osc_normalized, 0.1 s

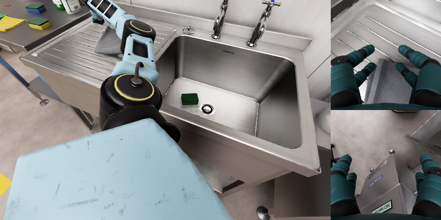R 418 -242 1033, 0 0 -100, 0 100 0, 112, tips 19 -66 131, 19 66 131, -19 66 131, -19 -66 131. L 75 951 974, 15 76 -63, 98 -19 1, 39, tips 19 28 131, 19 -27 131, -19 -27 131, -19 27 131. Camera 77 71 1301, 20 56 -80, 94 -34 0

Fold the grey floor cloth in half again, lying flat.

[0.000, 0.000, 0.000, 0.000, 0.000, 0.000, -1.00, 0.000, 0.000, 0.000, 0.000, 0.000, 0.000, 0.000, 0.000, 0.000, 0.000, 0.000, 0.000, 0.000, 0.000, 0.000, 0.000, 0.000, 0.000, 0.30, 0.000, 0.011, 0.007, 0.000, -0.022, 0.007, 0.000, -0.021, 0.007, 0.000, 0.024, 0.006]
